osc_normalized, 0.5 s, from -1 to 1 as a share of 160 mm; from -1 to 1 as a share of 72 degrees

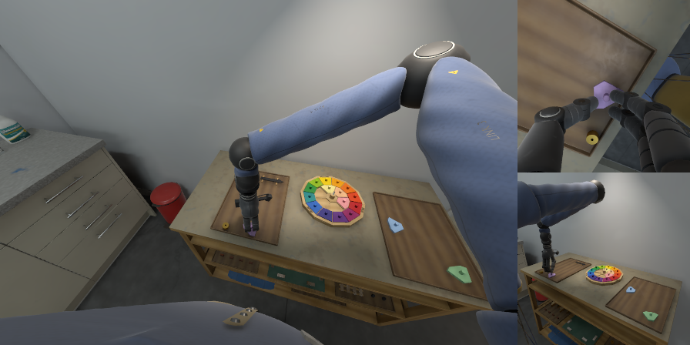R 465 191 60, 0 0 -100, -87 -50 0, 17, tips 0 -20 177, 15 19 178, -15 19 179. Base. Camera 133 27 712, 67 25 -70, 35 -94 0

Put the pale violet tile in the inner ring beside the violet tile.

[-0.014, -0.013, -0.136, 0.003, -0.005, 0.007, 0.77, 0.000, 0.000, 0.000, 0.000, 0.000, 0.000, 0.000, 0.000, 0.000, 0.000, 0.000, 0.000]
